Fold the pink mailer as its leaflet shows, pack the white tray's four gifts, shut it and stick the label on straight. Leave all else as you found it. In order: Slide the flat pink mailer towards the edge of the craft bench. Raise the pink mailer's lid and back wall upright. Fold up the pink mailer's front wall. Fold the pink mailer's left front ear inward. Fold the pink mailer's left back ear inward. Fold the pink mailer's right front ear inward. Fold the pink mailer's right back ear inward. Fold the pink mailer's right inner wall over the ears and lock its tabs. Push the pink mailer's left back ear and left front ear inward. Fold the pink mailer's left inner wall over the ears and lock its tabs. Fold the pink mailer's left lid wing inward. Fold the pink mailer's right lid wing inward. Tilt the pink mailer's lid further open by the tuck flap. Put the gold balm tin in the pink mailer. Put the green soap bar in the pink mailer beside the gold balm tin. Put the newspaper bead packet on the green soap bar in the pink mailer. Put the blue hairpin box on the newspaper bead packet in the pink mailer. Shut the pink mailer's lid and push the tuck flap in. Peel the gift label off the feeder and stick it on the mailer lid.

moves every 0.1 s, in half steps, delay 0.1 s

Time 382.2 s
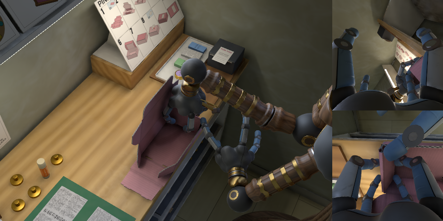C550 R525786482495599512404499473057t500462679i539500679m500538679r461500679e621745439 L567782468500498600469595501196t500610679i610500679m500390679r391500679e640709407

L493504525
L493506525498500500500
L494508517496500499500
L498510508496500499500
L502512498496500501500
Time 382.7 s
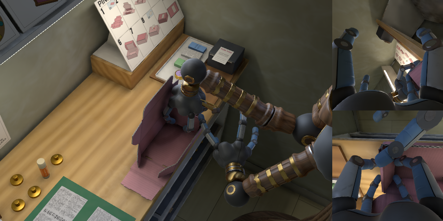C550 R525786482495599512404499473057t500462679i539500679m500538679r461500679e621745439 L565783473500499600469595500196t500610679i610500679m500390679r391500679e638710408

L503510497494500501500
L501510496r500501500
L501510496496498499500r502503500
Ri500499499 L501512496494498499500
L501510496495500497500r503506501e497496505
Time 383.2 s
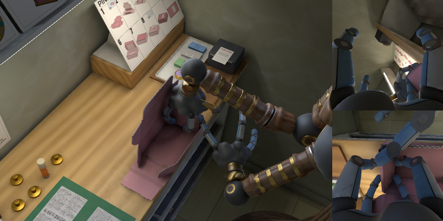C550 R525786482495599512404499473057t500462679i539500679m500538679r461500679e621745439 L565786473500503600468595497196t500610679i610500679m500390679r388495678e639710408

L501508494495500497500r504507502
Lr506507502
Lr506508503
Ri499499500 Lr507509503
Lr508510503
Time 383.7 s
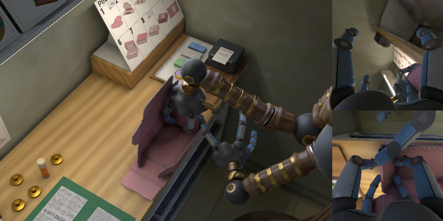C550 R525786482495599512404499473057t500462679i539500678m500538679r461500679e621745440 L565787473500507600466594494196t500610679i610500679m500390679r387493677e639709408

Lr508511503
Lr509512503
Ri499499501
Lr509513503
Lr510514503
Lr510515503
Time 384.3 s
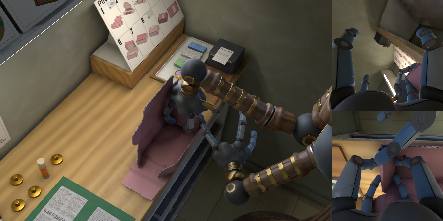C550 R525786482495599512404499473057t500462679i539500679m500538679r461500679e621745440 L565787473500507600466594494196t500610679i610500679m500390679r388494678e639709408

Lr510516503
Lr511517504
R500498498 Lr511518504
R501490496493502505500i500500499 Lr512518504
R501484494486502509500 Lr512519503
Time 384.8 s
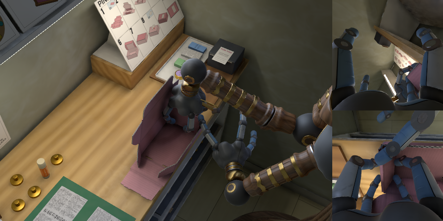C550 R525786481495599511404498473057t500462679i539500679m500538679r461500679e621745439 L565787473500506600465593494196t500610679i610500679m500390679r388496678e639709408

R501478494481500510500 Lr512520503
R503476497479498510500 Lr512521502
R504472501479498512500i496497498
R504468501479498510500i494496498r502503500 Lr510522502
R505470505479498510500i498499500r501501500 Lr512521502
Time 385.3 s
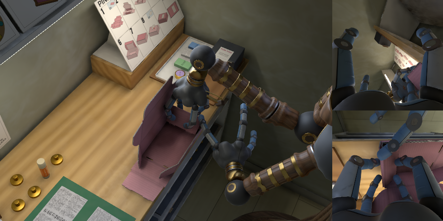C550 R525780481484599494405483475059t500461679i539500679m500539679r461499679e623746442 L565787473499506600464593494196t500610679i610500679m500390679r389498678e640709408

R507474508481498510500 L501510496r512521503
R509474508481498510500i501501500 Lr513521503
R507474506479498510500t500503500i498501500m500497500r503500500
R504472499479496510500t500505500i495500500m500495500r505500500 Lr514521503
R505474495483498511500m500495500r505500500
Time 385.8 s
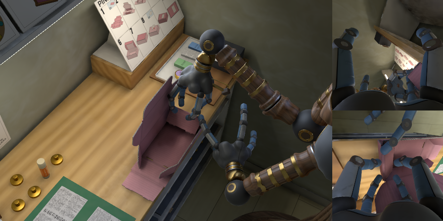C550 R526773482475594476408469477055t500463679i537500679m500538679r463500679e622746444 L565787473499506600463593494196t500610679i610500679m500390679r388499678e639709408

R503484495491498506500t500505500i495500500m500495500r506500500 Lr515521503
Rt500502500i498500500m500498500r502500500
R500498498498500500500t500506498i491500497m500491497r509500497
Rt500502500i498500500m500498500r503500500 Lr516522503
Rt500504500i496500500m500496500r504500500
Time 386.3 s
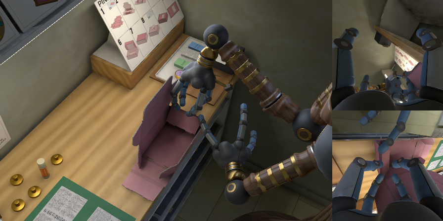C550 R527770481472591469409464478039t500470678i529500678m500529678r471500678e622746444 L565787473499506600463593494196t500610679i610500679m500390679r389499678e639709407

Ri498500501m500498501r503500501
Rt500504500i496500500m500496500r504500500 Lr516522503
Rt500504500i496500500m500496500r505500500
Rt500504500i496500500m500495500r505500500
Rt500504500i496500500m500496500r505500500 Lr517522503
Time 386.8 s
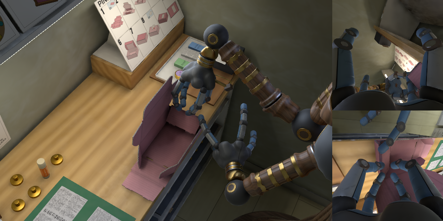C550 R527770481472591469409464478030t500475678i525500679m500525679r476500679e622746444 L565787473499506600463593494196t500610679i610500679m500390679r389500678e639709407

Rt500504500i496500500m500495500r505500500
Rt500504500i496500500m500495500r505500500
Rt500504500i496500500m500495500r505500500 Lr517522503
Rt500504500i495500500m500495500r506500500
Rt500504501i495500500m500495500r506500500
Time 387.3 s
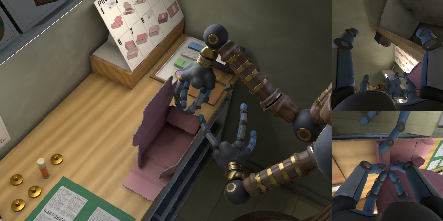C550 R527770481472591469409464478017t500482678i519500679m500518679r483500679e622746444 L565787473499506600463593494196t500610679i610500679m500390679r390500679e639709407

Rt500504501i495500500m500495500r506500500 Lr517522503
Rt500505500i495500500m500494500r506500499
Rt500506500i495500500m500494500r506500500 Lr518523503
Rt500506499i495500500m500494499r506500499
Rt500507499i494500499m500493498
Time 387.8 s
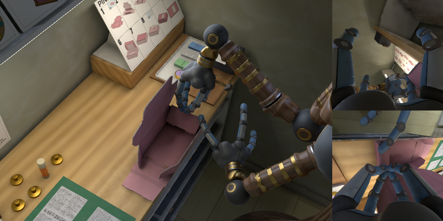C550 R527770481472591469409464478006t500488680i513500680m500513681r489500681e622746444 L565787473499506600463593494196t500610679i610500679m500390679r390500679e639709407

Ri493500499m500493498
Rt500510494i487500492m500485491r515500491
Rt500519488i475500483m500472482r527499482
Rt500527482i465500473m500462472r538499472
R500500498i465500474
R500508498
R500514498m499463473 Lr518522503
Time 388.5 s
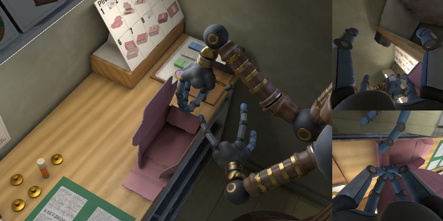C550 R527770481472591469409464478000t500491680i510500679m501510680r491501680e622746444 L565787473499506600463593494196t500610679i610500679m500390679r390500679e640709407

R500514498
R500514498
R500512498
R500508498 Lr518522503
R500512498
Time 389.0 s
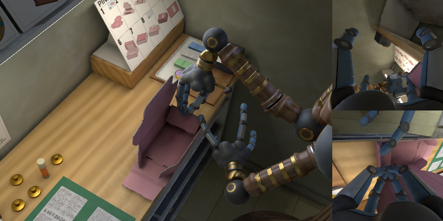C550 R527773481472591469409464478000t500492679i510501679m501510680r491501680e624746445 L565787473499506600463593494196t500610679i610500679m500390679r390500679e639709407

R500514500
R502516500
R502518500
R502518500
R502520502
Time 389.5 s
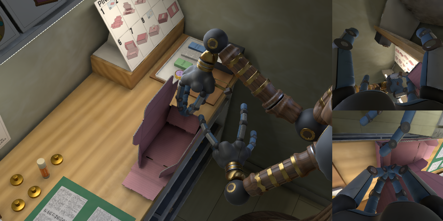C550 R527774481471591469409464478000t500493679i510502679m501511681r491502680e625746445 L565787473500506600463593494196t500610679i610500679m500390679r390500679e639709407

Lr519522504
hold
hold
R500520500 L507484479e506480518
L512462462t500497500i497500500m500503500r512511502e515466526
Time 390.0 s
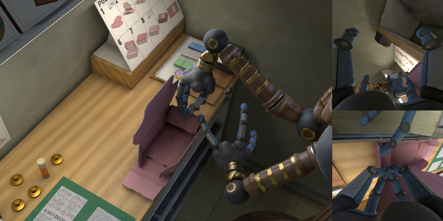C550 R527774481471591469409464478000t500494678i510502679m501511681r491503680e625746445 L565787473500506600463593494196t500610679i610500679m500390679r390500679e639710407

L506462450499498484500t500495500i495500500m500505500r505497500e513474517
R502520502 L495468448501498484500t500495500i495500500r492488498e503492505
L478476438501500488500t500496500i496500500m500504500r490490498e492508498
L467480432500500490500t500497500i496500500m500504500r493496498e481520494
L459482434501500488500t500497500i496500500m500504500r497498499e481530484
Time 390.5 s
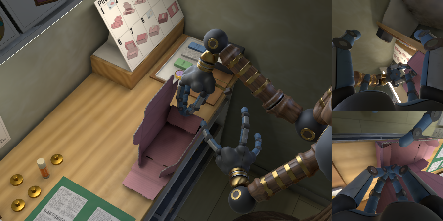C550 R527774481471591469409464478000t500494678i510502679m501512681r491503680e625746445 L565778460499508600472596492188t500604679i604500679m500396679r394502680e642705410

L456482439499502485500t500497500i496500500m500504500e481538474
L449480442496504481500t500497500i496500500m500504500e478544469
L445480443495504476500t500497500i496500500m500504500e473548462
L444480445493504476500i496500500m500504500e470550459
L445480450493504476500t500498500i496500500m500504500e472550451
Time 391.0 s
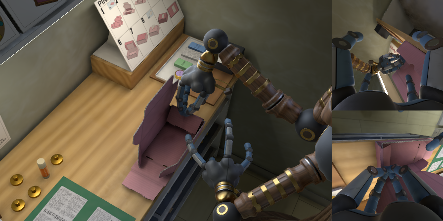C550 R527774481471591469409464478000t500494678i510502679m501511681r491503680e625746445 L552773443503512599488599489176t500598679i597500679m500403679r391500679e636715403

L454480456493504474500i496500500m500504500e468546456
L462484465491506476500t500498500i496500500m500504500e469540461
L466486478488506477500t500498500i496500500m500504500e475538454
L469486491487508477500t500498500i496500500m500504500e477538446
L465486503484508478500t500498500i496500500m500504500e469542442
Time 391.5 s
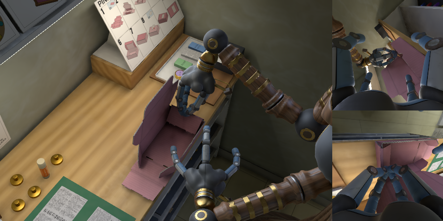C550 R527774481471591469409464478000t500494678i510502679m501511681r491503680e625746445 L540768432512520597511597479167t500595679i591500679m500409679r391500679e628728391

L459488512484508478500t500498500i496500500m500504500e458544440
L455490521484508478500t500498500i496500500m500504500e444544437
L453490527482508478500t500498500i496500500m500504500e433544433
L454492533482508478500t500498500i496500500m500504500e422544424
L454494535484508478500t500498500i495500500m500504500e413538430
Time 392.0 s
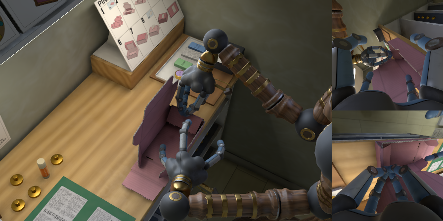C550 R527774481471591469409464478000t500494678i510502679m501512681r491503680e625746445 L529765436526532591529587461158t500592679i585500679m500415679r391500679e614740373

L457500538484506480500t500498500i495500500m500504500
L461504541483506484500t500498500i495500500m500504500
L467516548482504488500t500497500i495500500m500505500
L470526555482504490500i495500500m500505500
L477536561482504490500t500497500i495500500m500505500
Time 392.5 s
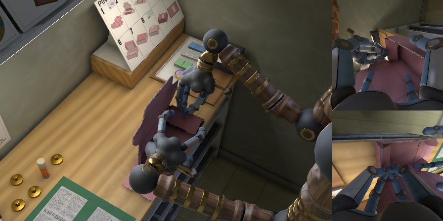C550 R527774481471591469409464478000t500494678i510502679m501511681r491503680e625746445 L518767447539542582540572444149t500589679i578500679m500421679r391500679e588748356

L482538555483502492500t500500499i495500500m500505500
L491524535491498496500t500502500i495500500m500505500
Li495500500m500505500
L504498501502498502500i495500500m500505500
Li495500500m500505500
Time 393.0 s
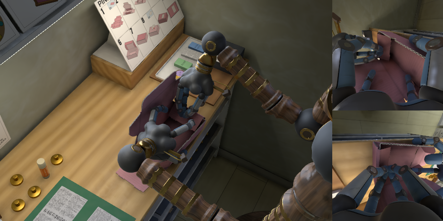C550 R526777481472591469409465478000t500492679i510501679m501511681r491502680e626747446 L514774458545549575543562434142t500589679i571500679m500428679r392499679e568747346

Li495500500m500505500
Li495500500m500505500
Li495500500m500505500
Li495500500m500505500
Li495500500m500505500
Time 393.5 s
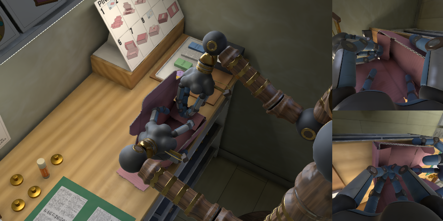C550 R527777481472591469409465478000t500492679i510501679m501511681r491502680e626747446 L514774458544549575543562435135t500590679i564500679m500435679r392500679e569747346

Li495500500m500505500
L502500498i495500500m500505500
Li495500500m500505500
Li495500500m500505500
Li495500500m500506500
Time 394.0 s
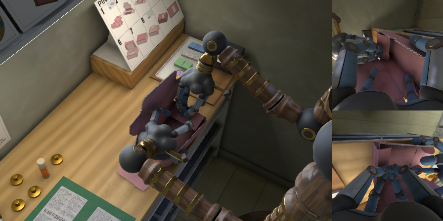C550 R527777481472591469409464478000t500492679i510501679m501511681r491502680e626747446 L514774458544549576543562435128t500590679i557500679m500442679r392500679e569747347

Li495500500m500506500
Li495500500m500506500
Li495500500m500506500
Li495500500m500506500
Li495500500m500506500
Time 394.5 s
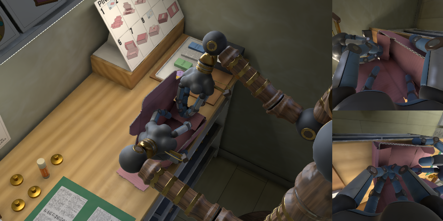C550 R527777481472591469409465478000t500492679i510501679m501511681r491502680e626747446 L514774458544549576543562435120t500590679i549500679m500451679r392500679e569747347

Li495500500m500506500
Li495500500m500506500
Li495500500m500506500
Li495500500m500506500
Li495500500m500506500
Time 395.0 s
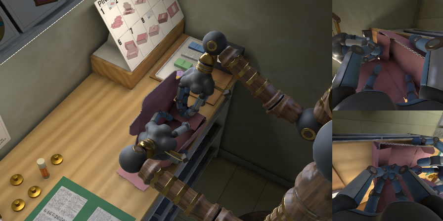C550 R527777481472591469409465478000t500492679i510501679m501511681r491502680e626747446 L514774458544549576543562435111t500590679i542500679m500460679r392500679e569747347

Li494500500m500506500
Li494500500m500506500
Li494500500m500506500
Li494500500m500506500
Li494500500m500506500
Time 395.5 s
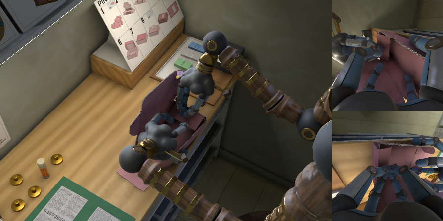C550 R527777481472591469409465478000t500492679i510501679m501511681r491502680e626747446 L514774458544549576543562435102t500590679i534500679m500469679r392500679e569747347

Li494500500m500506500
Li494500500m500506500
Li494500500m500506500
Li494500500m500507500
Li494500499m500507499
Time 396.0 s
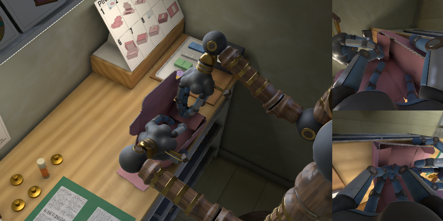C550 R527777481472591469409465478000t500492679i510501679m501511681r491502680e626747446 L514774458544549576543562435093t500590679i525500679m500477680r392500679e569747347

Li493500499m500507499
Li494500500m500507500
Li495500500m500506500
Li495500500m500506500
Li494500500m500507499
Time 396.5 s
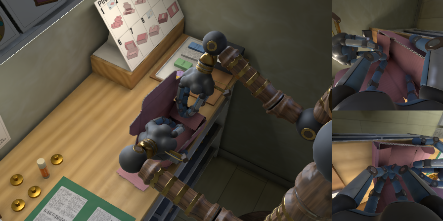C550 R527777481472591469409465478000t500492679i510501679m501511681r491502680e626747446 L514774458544549576543562435084t500590679i516500679m500487680r392500679e569747347

Li494500500
Li493500499
Lt500490500i494499497m501506497r504500502
Lt500479499i482499488m502519488r520500505
Lt500494500i495499499m502503499r503500500
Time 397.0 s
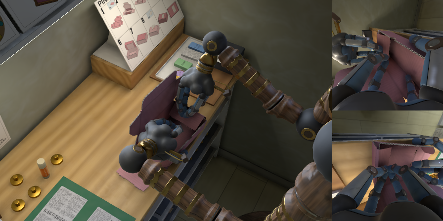C550 R527777481472591469409465478000t500492679i510501679m501511681r491502680e626747446 L514774458544549576543562435076t500587679i511501680m498492680r392500679e569747347

Lr499500498
Lr495500496
hold
Lr503500499
Lr505500500
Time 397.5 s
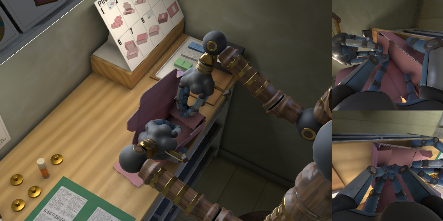C550 R527777481472591469409465478000t500492679i510501679m501511681r491502680e626747446 L514774458544549576543562435069t500581679i509502681m497492680r399500679e569747347

Lr505500500
Lr505500500
Lr505500500
Lr505500500
Lr505500500
Lr505500500
Lr505500500
Lr505500500
Lr505500500
Lr506500500
Lr506500500
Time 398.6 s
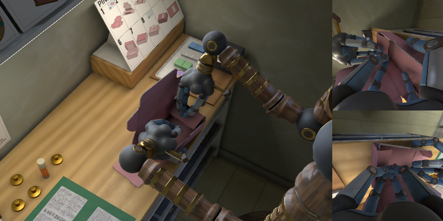C550 R527777481472591469409465478000t500492679i510501679m501511681r491502680e626747446 L514774458544549575543562435069t500581679i509502681m497492680r415500679e569747347

Lr506500500
Lr506500500
Lr505500500
Lr505500500
Lr505500500
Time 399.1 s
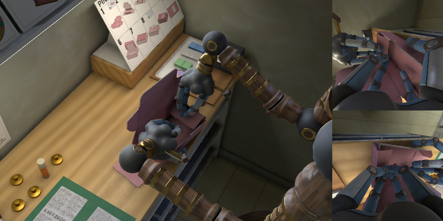C550 R527777481472591469409465478000t500492679i510501679m501511681r491502680e626747446 L514774458544549576543562435069t500581679i509502681m497492680r425500679e569747347

Lr505500500
Lr505500500
Lr505500500
Lr505500500
Lr505500500
Lr505500500
Lr505500500
Lr505500500
Lr505500500
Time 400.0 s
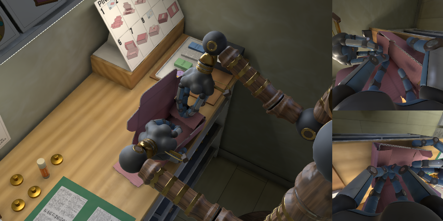C550 R527777481472591469409465478000t500492679i510501679m501511681r491502680e626747446 L514774458544549576543562435069t500581679i509502681m497492680r437500679e569747347

Lr505500500
Lr505500500
Lr505500500
Lr505500500
Lr505500500
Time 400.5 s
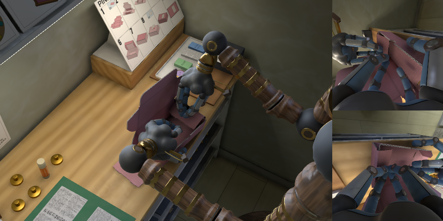C550 R527777481472591469409465478000t500492679i510501679m501511681r491502680e626747446 L514774458544549575543562435069t500581679i509502681m497492680r444500679e569747347

Lr505500500
Lr505500500
Lr505500500
Lr505500500
Lr505500500
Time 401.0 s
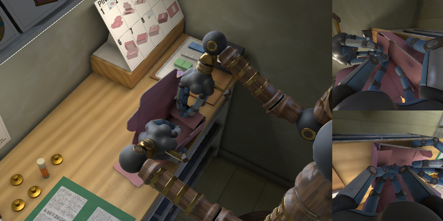C550 R527777481472591469409465478000t500492679i510501679m501511681r491502680e626747446 L514774458544549575543562435069t500581679i509502681m497492680r452500679e569747347

Lr505500500
Lr505500500
Lr505500500
Lr505500500
Lr505500500
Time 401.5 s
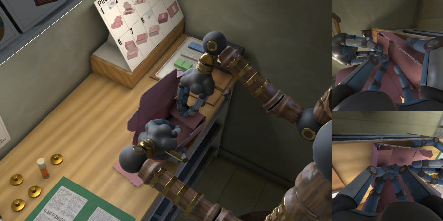C550 R527777481472591469409465478000t500492679i510501679m501511681r491502680e626747446 L514774458544549576543562435069t500581679i509502681m497492680r459500679e569747347

Lr505500500
Lr505500500
Lr505500500
Lr505500500
Lr505500500
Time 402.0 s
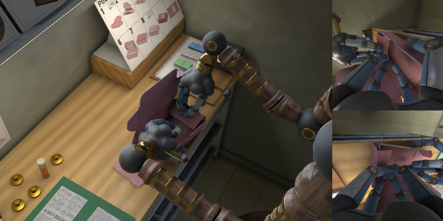C550 R527777481472591469409465478000t500492679i510501679m501511681r491502680e626747446 L514774458544549576543562435069t500581679i509502681m497492680r466500679e569747347

Lr505500500
Lr505500500
Lr505500500
Lr505500500
Lr505500500
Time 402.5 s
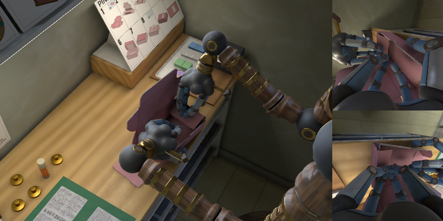C550 R527777481472591469409465478000t500492679i510501679m501511681r491502680e626747446 L514774458544549575543562435070t500581679i509502681m497492680r474500679e569747347

Lr505500500
Lr505500500
Lr506500500
Lr506500500
L509496496r506500500
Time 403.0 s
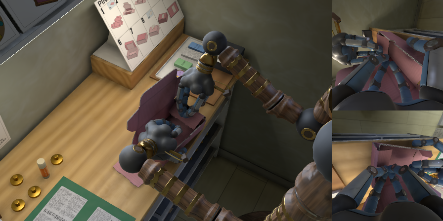C550 R527777481472591469409465478000t500492679i510501679m501511681r491502680e626747446 L514774458544549576543562435070t500581679i509502681m497492680r481500680e569747347

L521490488r507500499
L524476485r508500499
L519460486r508500499
L512446490r509500498
L502442492t500495500i490498495m501508496r510499495
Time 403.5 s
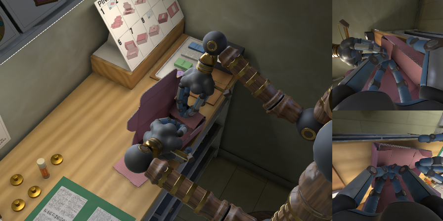C550 R527777481472591469409464478000t500492679i510501679m501511681r491502680e626747446 L518767455543549576543563435071t500581679i510502681m499491680r486501681e576748350

L497450495t500484499i477498486m501521487r522499486
L494462499t500497500i496498498m501503499r507499498
L498478502t500498500m501502499
Lt500496500
Lt500497500
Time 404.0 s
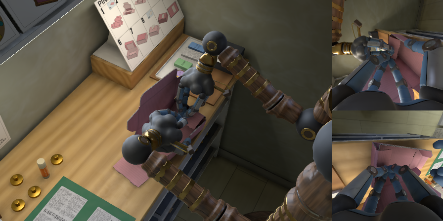C550 R527777481472591469409465478000t500492679i510501679m501511681r491502680e626747446 L517757455544549575543562434064t500573679i508504680m501490681r490502681e572748348

L502498498t500498500
Lt500496500m499505497
Lt500496500
Lt500496500
Lt500496500
Lt500496500
Lt500496500
Lt500496500
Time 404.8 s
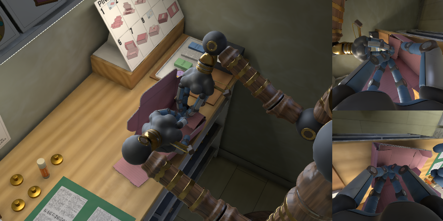C550 R527777481472591469409464478000t500492679i510501679m501511681r491502680e626747446 L517757455544549576543562435054t500562679i509503680m501489681r491502681e572748348

Lt500495500
Lt500495500
Lt500495500
Lt500494500
Lt500494500
Lt500494500
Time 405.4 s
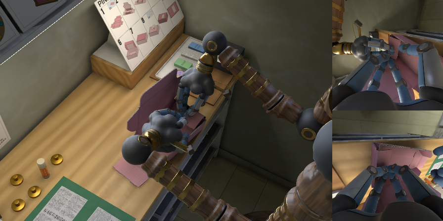C550 R527777481472591469409464478000t500492679i510501679m501511681r491502680e626747446 L517757455544549576543562435046t500554679i509503680m501489681r491502681e572748348

Lt500494500
Lt500494500
Lt500494500
Lt500494500
Lt500494500
